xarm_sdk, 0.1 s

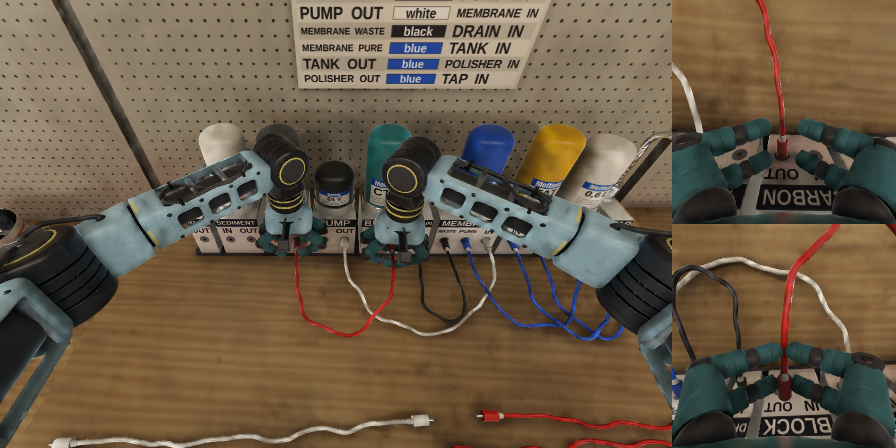R 511 -109 90, 2 0 -100, 6 100 0, 2, tips 19 -9 109, 19 9 109, -19 13 108, -19 -13 109. L 548 84 76, 3 0 -100, -1 100 0, 22, tips 19 19 109, 19 -19 109, -19 -19 109, -19 19 110. Base. Head 0 45. Camera 136 -1 568, 71 0 -71, 0 -100 0
right.set_servo_cartesian([511.1, -108.7, 89.6, -180.0, 1.2, 176.7])
right.set_gripper_position(13)
right.move_thumb(18.6, -8.6, 108.8)
right.move_index(18.6, 9.3, 109.3)
right.move_middle(-18.6, 13.2, 108.4)
right.move_ring(-18.6, -13.2, 108.5)
left.set_servo_cartesian([548.1, 83.9, 75.7, -179.9, 1.5, -179.4])
left.set_gripper_position(168)
left.move_thumb(18.6, 19.4, 109.0)
left.move_index(18.6, -18.9, 109.2)
left.move_middle(-18.6, -18.9, 109.1)
left.move_ring(-18.6, 19.2, 109.5)
base.move(0.0, 0.0, 0.0)
head.move(0.0, 45.0)

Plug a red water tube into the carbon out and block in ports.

right.set_servo_cartesian([510.3, -103.4, 88.9, -180.0, 1.1, 176.7])
right.set_gripper_position(1)
right.move_thumb(18.6, -6.1, 107.2)
right.move_index(18.6, 4.8, 106.3)
right.move_middle(-18.6, 10.1, 106.6)
right.move_ring(-18.6, -9.6, 106.7)
left.set_servo_cartesian([515.0, 102.1, 101.0, -180.0, 0.1, -172.6])
left.set_gripper_position(169)
left.move_thumb(18.6, 19.5, 108.9)
left.move_index(18.6, -18.5, 109.1)
left.move_middle(-18.6, -18.2, 109.5)
left.move_ring(-18.6, 19.4, 109.4)
head.move(0.0, 44.8)
